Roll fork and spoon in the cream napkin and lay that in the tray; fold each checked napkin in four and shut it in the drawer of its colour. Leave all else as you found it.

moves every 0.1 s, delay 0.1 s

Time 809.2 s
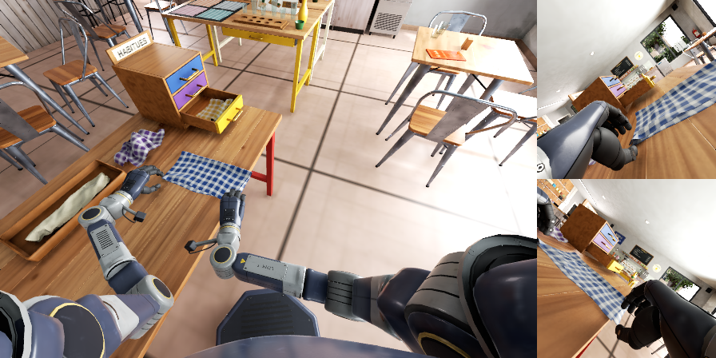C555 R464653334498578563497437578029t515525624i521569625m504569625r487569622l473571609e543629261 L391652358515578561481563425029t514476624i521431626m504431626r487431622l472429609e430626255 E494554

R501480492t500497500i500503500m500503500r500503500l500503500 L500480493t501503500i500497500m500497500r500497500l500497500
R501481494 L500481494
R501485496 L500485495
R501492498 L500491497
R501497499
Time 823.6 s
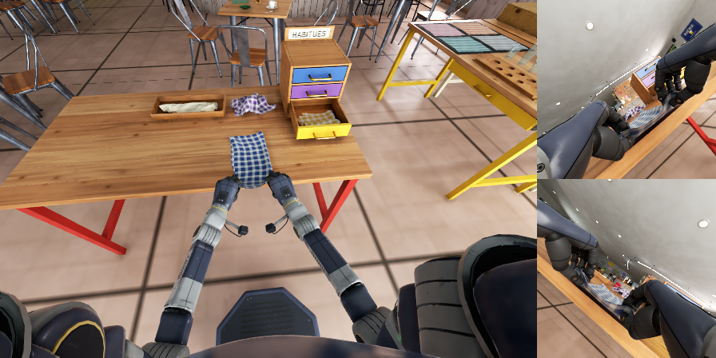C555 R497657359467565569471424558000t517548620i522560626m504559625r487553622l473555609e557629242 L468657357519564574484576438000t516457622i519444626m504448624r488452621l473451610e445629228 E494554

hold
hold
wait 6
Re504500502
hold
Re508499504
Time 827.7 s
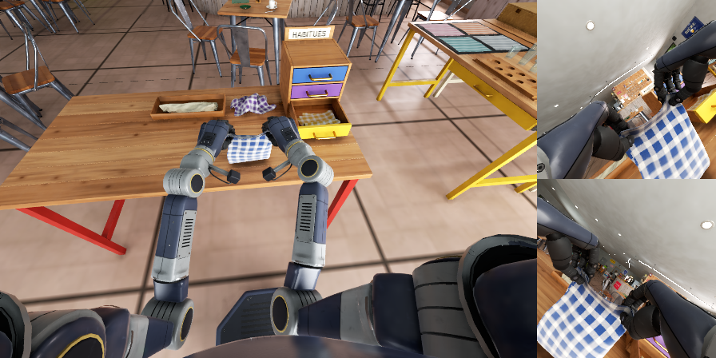C555 R496603371468568566470427562000t517547621i523559626m505559626r487552622l473554609e511620254 L467602368518568571483574434000t516457622i519444626m504447624r488452621l473451610e443629250 E494554

R501473497 L501473497
R501473496 L501473496
R501474495e484487510 L501474495
R501476494e484487509 L500475494
R501477494 L500478494
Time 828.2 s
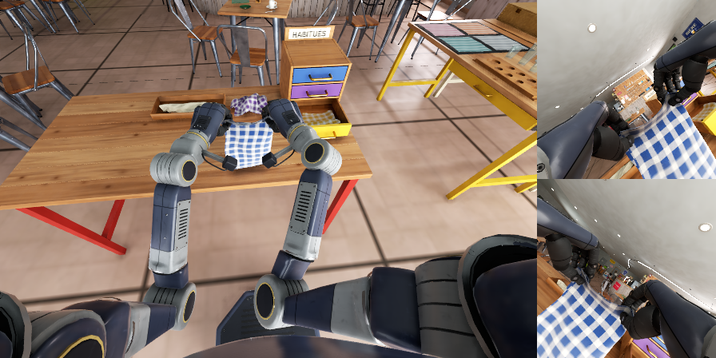C555 R496589369468568566470427562000t517547621i523559626m505559626r487552622l473554609e503613259 L467588366518568571483574434000t516456622i519444626m504447624r488452621l473451610e443627258 E494554

R500481494 L501481494
R501484494 L501483494
R501487492 L501486492
R502489489 L502488489
R501490485 L502490485
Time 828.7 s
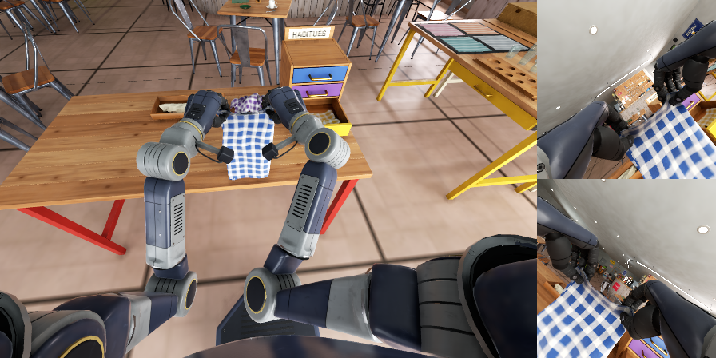C555 R497580365468568566470427562000t517547621i523559626m505559626r487552622l473554609e499610260 L467580362518568571483574434000t516456622i519444626m504447624r488452621l473451610e443626262 E494554

R502491483501500500500 L502491483
R502492482e499501490 L502492482
R502493483501500501500e499500490 L503493483501500500500
R501495485 L502495486
R501496489 L502497489
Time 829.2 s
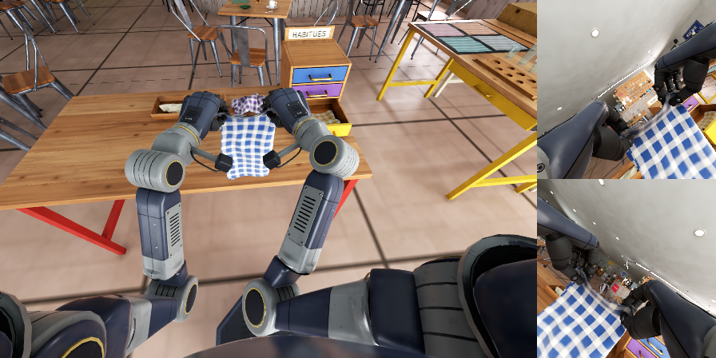C555 R497577357468567567471426560000t517547621i523559626m505559626r487552622l473554609e499611255 L468576354518567572483574435000t516456622i519444626m504447624r488452621l473451610e443627260 E494554

R501497494
L501499498
hold
hold
hold
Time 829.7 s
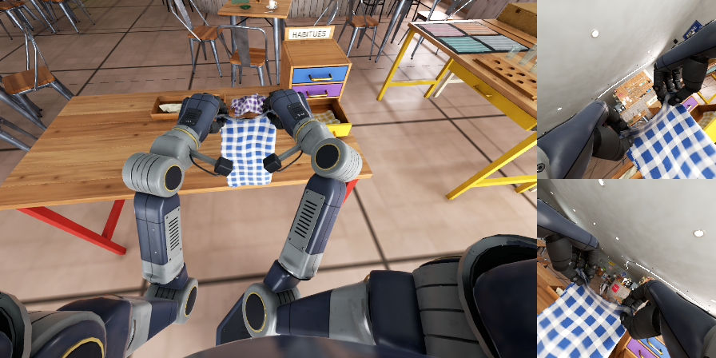C555 R498576356468567567471426560000t517547621i523559626m505559626r487552622l473554609e499611255 L468576353518567572483574435000t516456622i519444626m504447624r488452621l473451610e443627259 E494554

hold
L501499498
hold
L501499499
L501499499
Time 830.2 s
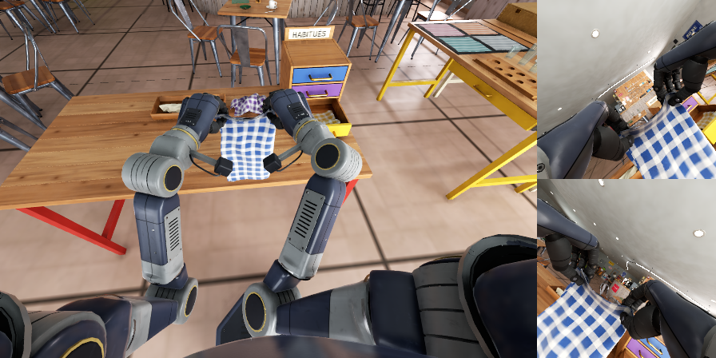C555 R498576356468567567471426560000t517547621i523559626m505559626r487552622l473554609e499611255 L468576353518567572483574435000t516456622i519444626m504447624r488452621l473451610e443627259 E494554

hold
hold
hold
hold
hold
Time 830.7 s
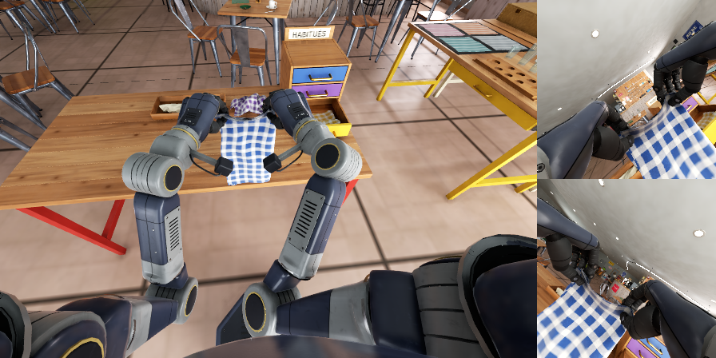C555 R498576356468567567471426560000t517547621i523559626m505559626r487552622l473554609e499611255 L468576353518567572483574435000t516456622i519444626m504447624r488452621l473451610e443627259 E494554

hold
hold
hold
hold
hold
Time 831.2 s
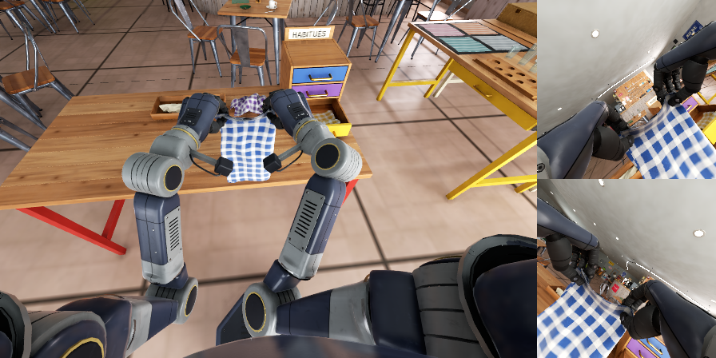C555 R498576356468567567471426560000t517547621i523559626m505559626r487552622l473554609e499611255 L468576353518567572483574435000t516456622i519444626m504447624r488452621l473451610e443627259 E494554

Re515512504
Re528521508
Re531521510
Re529517509
Re529515509
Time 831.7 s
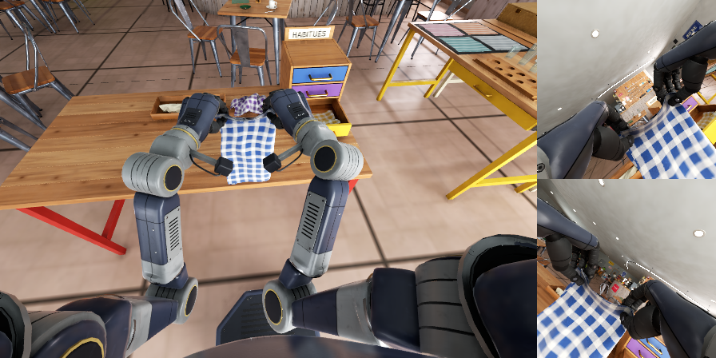C555 R498576356468567567471426561000t517547621i523559626m505559626r487552622l473554609e511619259 L468576353518567572483574435000t516456622i519444626m504447624r488452621l473451610e443627259 E494554

Re528512509
Re525510508
Re523508508
Re522507508
Re520505507
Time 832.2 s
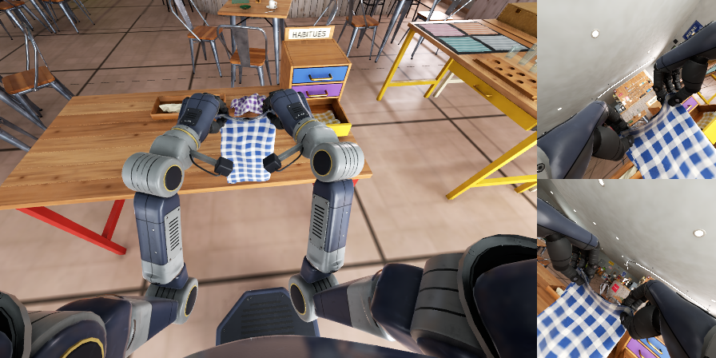C555 R498576356468567567471426561000t517547621i523559626m505559626r487552622l473554609e525625263 L468576353518567572483574435000t516456622i519444626m504447624r488452621l473451610e443627259 E494554

hold
hold
hold
hold
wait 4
R501501495 L500501495
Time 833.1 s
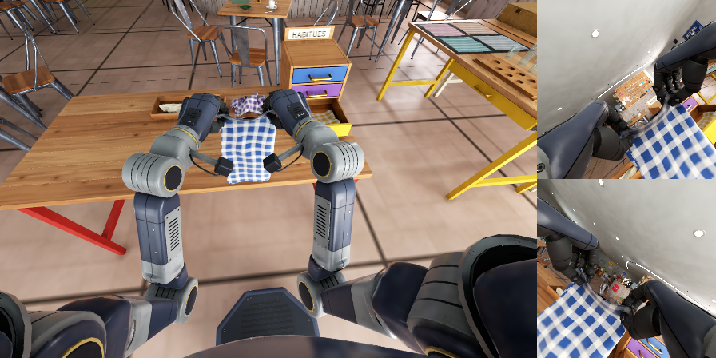C555 R498576356468567567471426560000t517547621i523559626m505559626r487552622l473554609e528625264 L468576353518567572483574435000t516456622i519444626m504447624r488452621l473451610e443627259 E494554

R501502492 L501502492
R501503490 L501503490
R501504489 L502504490
R501505491 L501505491
R501506493 L501506493
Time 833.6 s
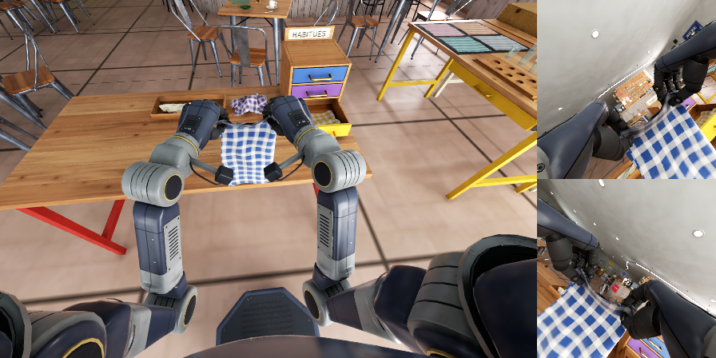C555 R498578351468567567471426560000t517547621i523559626m505559626r487552622l473554609e532627260 L469578348518567572483574435000t516456622i519444626m504447624r488452621l473451610e443628254 E494554

R501508496 L500508496
R501511498 L500510498
R500513500 L501513499
R500515500 L501515500
R500517500 L501517500
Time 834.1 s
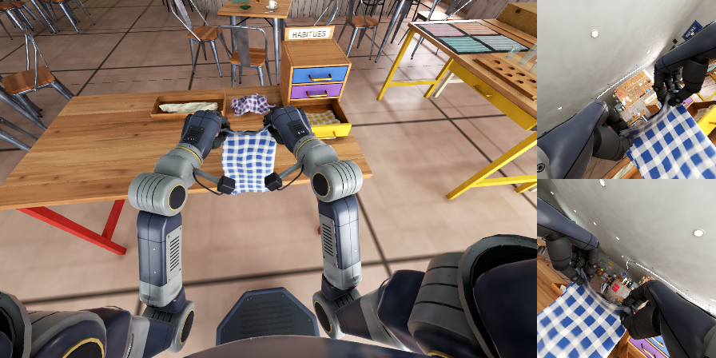C555 R498585351468567567471426560000t517547621i523559626m505559626r487552622l473554609e538629254 L469584348518567572483574435000t516456622i519444626m504447624r488452621l473451610e443629246 E494554

R500517499 L500516500
R500514499 L500514499
R500512500 L499512500
R499509503 L499510503
R499507507 L499507507
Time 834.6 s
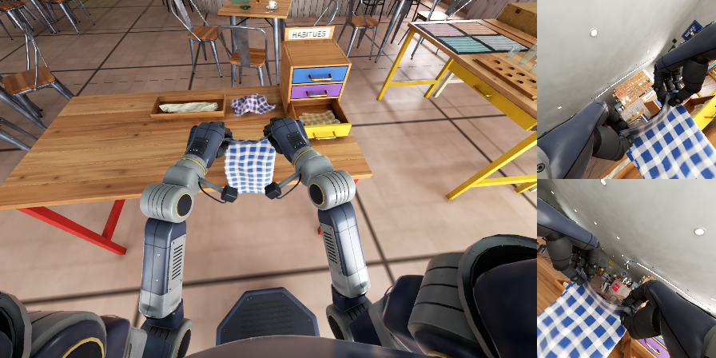C555 R498592352468567567471426560000t517547621i523559626m505559626r487552622l473554609e544630249 L469592349518567572483574435000t516456622i519444626m504447624r488452621l473451610e443630240 E494554

R499505512499500499500 L499505512499500500500
R499504515 L499504516498500500500
R498503518498500499500 L498503519498500500500
R498504520 L498503520498500500500
R498504520498500499500 L498504520498500501500
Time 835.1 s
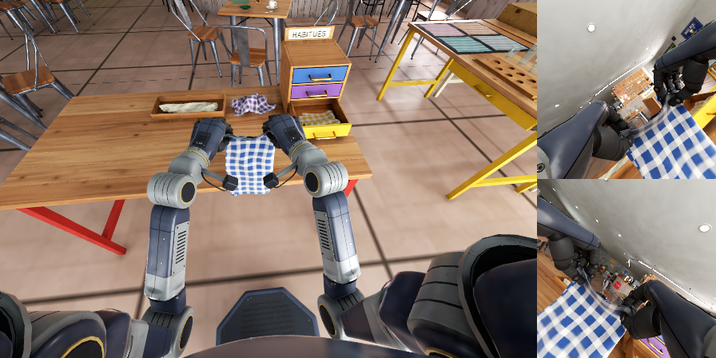C555 R497595361468569565470428562000t517547621i523559626m505559626r487552622l473554609e538629255 L468595358518569570483572433000t516456622i519444626m504447624r488452621l473451610e443629247 E494554

R499505519498500499500 L499505520498500501500
R499507518498500499500 L499507518498500501500
R499511517498500499500 L499510516498500501500
R499513516498500499500 L498514516498500501500
R499516516498500499500 L498516516498499500500
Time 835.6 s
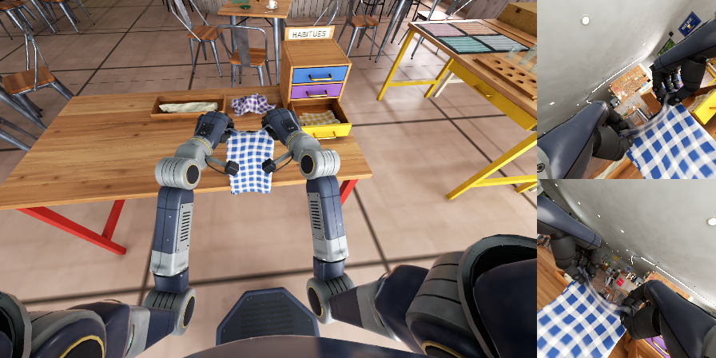C555 R496601371470573561468432565000t517547621i523559626m505559626r487552622l473554609e533627262 L467600368517573567482569430000t516456622i519444626m504447624r488452621l473451610e443628255 E494554

R499517516498501499500 L499517516497499500500
R499518516497501499500 L500517516497500501500
R498517516497500499500 L499517516498500501500
R498516516498500498500 L499516516498500501500
R499516516498500498500 L499516515497500501500
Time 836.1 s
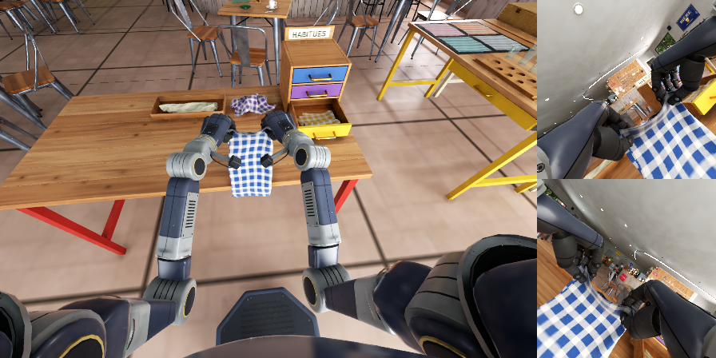C555 R495611380472577558466436569000t517547621i523559626m505559626r487552622l473554609e530625266 L466610377516576563482565426000t517456622i519444626m504448624r488452621l473451610e442627260 E494554

R499515516498500499500 L498514515498500501500
R499515516498500499500 L498515516498500501500
R498515516498500499500 L499515516497500500500
R498515516498500499500 L499515516497500500500
R498514516498500499500 L499514516498500501500
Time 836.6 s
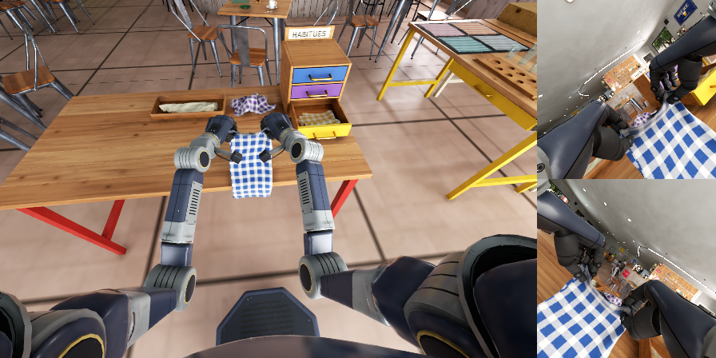C555 R494620389474580554465440572000t517547621i523559626m505559626r487552622l473554609e528623273 L465619387515580558481560423000t517456622i519444626m504448624r488452621l473451610e442624266 E494554

R499513515498500499500 L499513515498500501500
R500511513498500499500 L499512513
R500509510 L499509510499500501500
R499507507499501500500 L499507507
R499503503 L499503504
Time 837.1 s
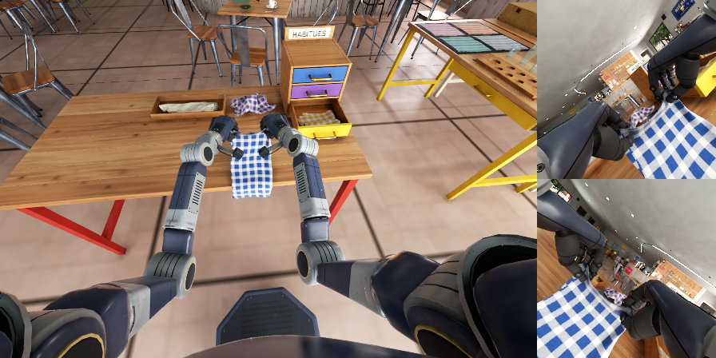C555 R494626396475582552464443574000t517547621i523559626m505559626r487552622l473554609e527620278 L464625393514582556480558421000t517456622i519444626m504448624r488452621l473451610e441622271 E494554

R500500500
hold
hold
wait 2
R500500502 L500499502499500500500
R499500505500500499500 L500499505
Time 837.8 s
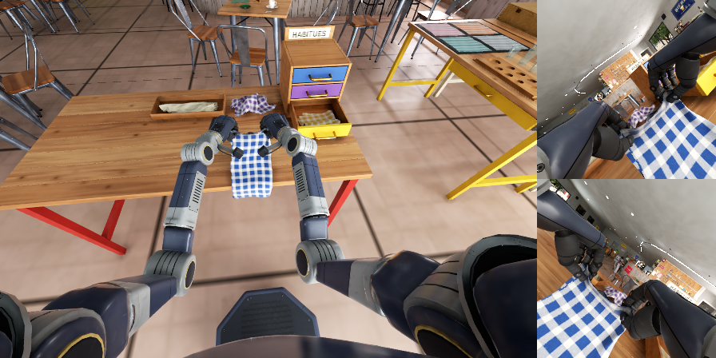C555 R493626397475582552465443574000t517547621i523559626m505559626r487552622l473554609e527620278 L464626394514582556480557421000t517456622i519444626m504448624r488452621l473451610e441621272 E494554

R499499508 L499499508
R499499510499500500500e493492512 L499500510499500500500
R498499511499500500500 L498499511
R497499510 L498499511
R498500510499500499500 L498500511
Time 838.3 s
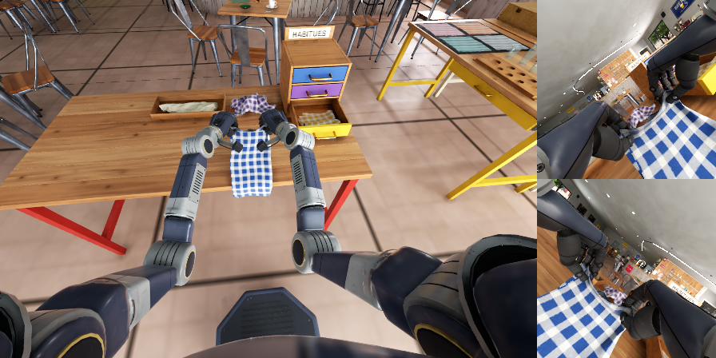C555 R492626403476583551464444574000t517547621i523559626m505559626r487552622l473554609e524617283 L463626400514583555480556420000t517456622i519444626m504448624r488452621l473451610e441618277 E494554

R498500510 L499500510499500501500
R499499510 L499499509
R499500509500500500500 L499499508499500500500
R499499507 L499499507
R499499504499500500500 L499500505
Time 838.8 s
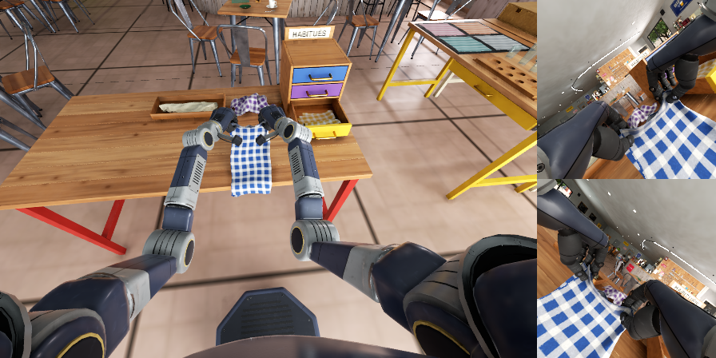C555 R491627408476584549463445575000t517547621i523559626m505559626r487552622l473554609e524613289 L462626405514584553480555419000t517456622i519444626m504448624r488452621l473451610e440615282 E494554

L499499502
hold
hold
hold
hold
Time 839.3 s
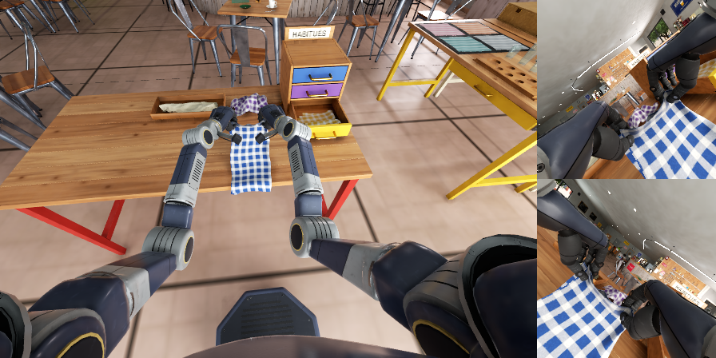C555 R491627409476584549463446576000t517547621i523559626m505559626r487552622l473554609e523612289 L462626406514584553480555419000t517456622i519444626m504448624r488452621l473451610e440614283 E494554

hold
hold
hold
hold
R500499500
R500499502 L500499501
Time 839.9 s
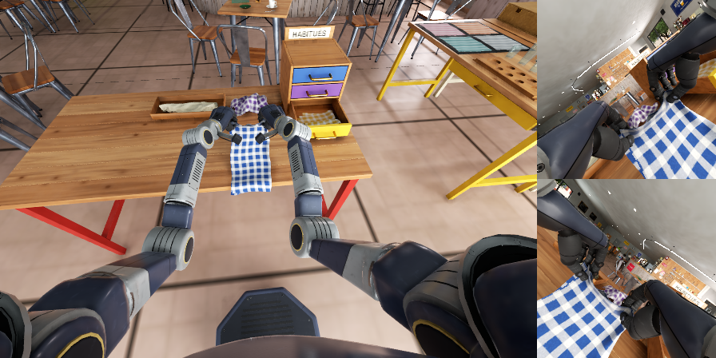C555 R491627409476584549463446576000t517547621i523559626m505559626r487552622l473554609e523612289 L462626406514584553480555419000t517456622i519444626m504448624r488452621l473451610e440614283 E494554

R500499504 L499499504
R499500506 L499499506
R498499507 L499499507
R498499507 L498499507
R498499507 L498500507
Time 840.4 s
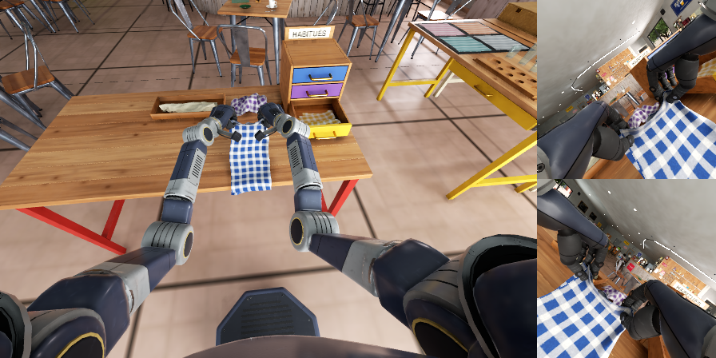C555 R490627413476584549463446576000t517547621i523559626m505559626r487552622l473554609e523610293 L461626410514584553480555419000t517456622i519444626m504448624r488452621l473451610e439612286 E494554

R498499507 L498499508
R499500507 L498499507
R499499506 L499499505
R499500503 L500500503
R500499501
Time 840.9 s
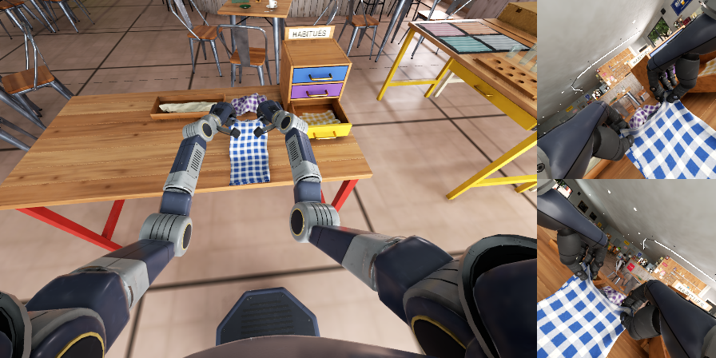C555 R489627416476584549463446576000t517547621i523559626m505558626r487552622l473554609e523607296 L460627414514584553480555419000t517456622i519444626m504448624r488452621l473451610e439609289 E494554

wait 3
L500499499
R500499498 L500499498
R500499492 L500499493
R500500486 L501499486
R500500481 L501499481
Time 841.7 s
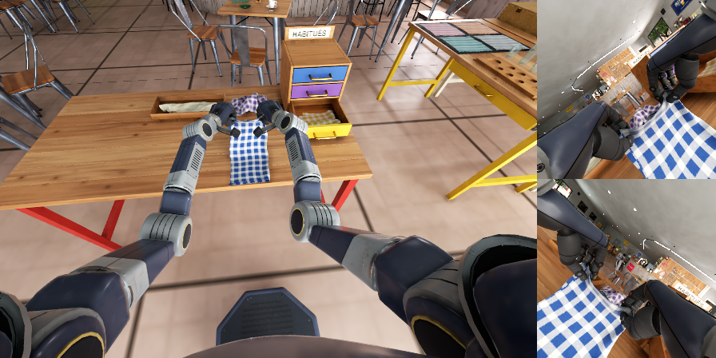C555 R489627415476584549463446576000t517547621i523559626m505558626r487552622l473554609e523609294 L460627412514584553480555419000t517456622i519444626m504448624r488452621l473451610e439611287 E494554

R500500479 L501500479
R500501478 L501501478
R501501479 L501502479
R501501480 L501502480
R501502481 L500502481
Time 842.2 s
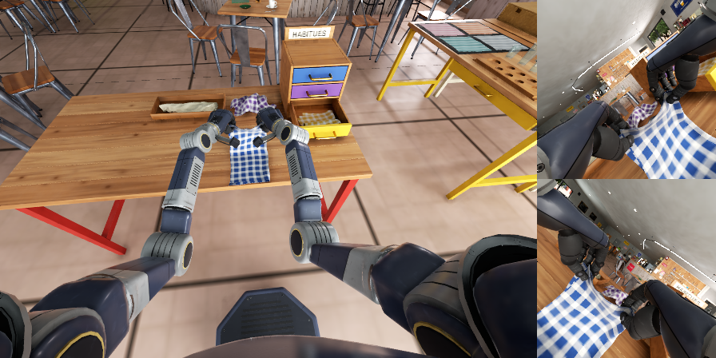C555 R490628404476584549463446576000t517547621i523559626m505558626r487552622l473554609e524616284 L461628402514583553480555419000t517456622i519444626m504448624r488452621l473451610e440618277 E494554

R500504481501500500500 L500503481
R501505481 L500505482501500500500
R501505481501500501500 L501506482502500500500
R501506482501500501500 L501506482
R501507483501500501500 L501507482501500500500
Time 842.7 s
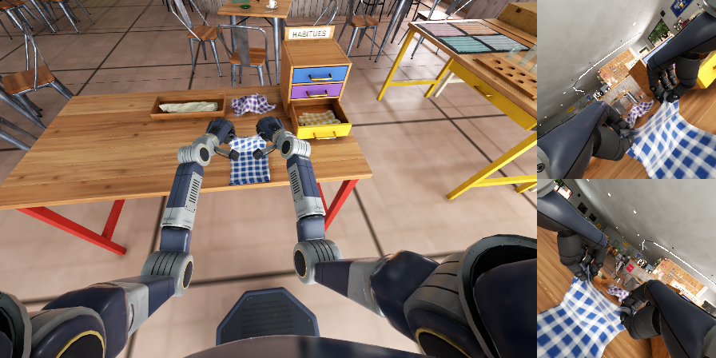C555 R490631395476583550464444575000t517547621i523559626m505558626r487552622l473554609e527622275 L461630392514583555480556420000t517456622i519444626m504448624r488452621l473451610e440623268 E494554

R501507483502500501500 L501508483501500499500
R501508483 L502509483501500499500
R501510483 L502509483501500500500
R501511484501500500500 L501511483501500500500
R501513484 L501513484
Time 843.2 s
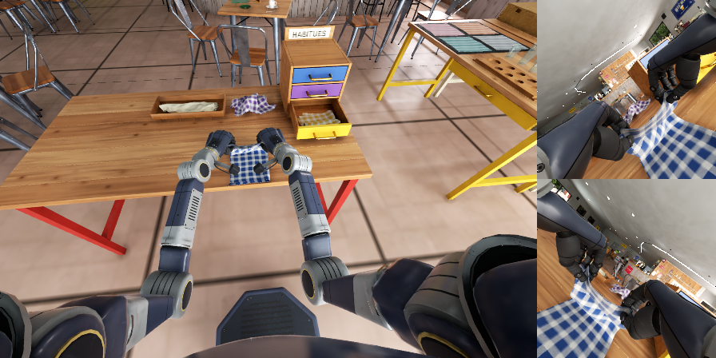C555 R491636386475582552464442574000t517547621i523559626m505558626r487552622l473554609e531626266 L461635383514581556480558421000t517456622i519444626m504448624r488452621l473451610e441627258 E494554

R501514484501499501500 L501513485501500500500
R501514485 L501513485502500500500
R502513486501500501500 L501513485
R501512486 L501513486501500499500
R501512486501500500500 L501512488501500499500
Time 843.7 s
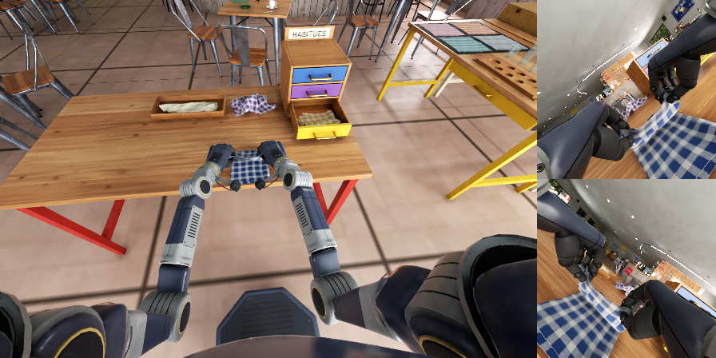C555 R491643378474580554465440572000t517547621i523559626m505558626r487552622l473554609e537628258 L462643375515580558481560422000t517456622i519444626m504448624r488452621l473451610e441629249 E494554

R501512487502500500500 L501512488501500500500
R501512488502500501500 L502512488502500500500
R501512488 L502512488
R501511489501500501500 L501511489501500500500
R501510490 L501510490501500499500
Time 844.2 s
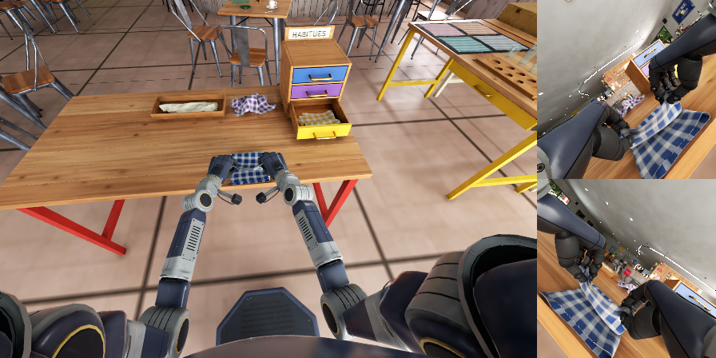C555 R492650372473579556465438571000t517547621i523559626m505558626r487552622l473554609e542630252 L462649370515578560481562424000t517456622i519444626m504448624r488452621l473451610e442630242 E494554

R501509492 L501509491
R501507494501500500500 L500507494501500500500
R501506496 L500506495
R501505496 L501505496
R500503497 L501504497
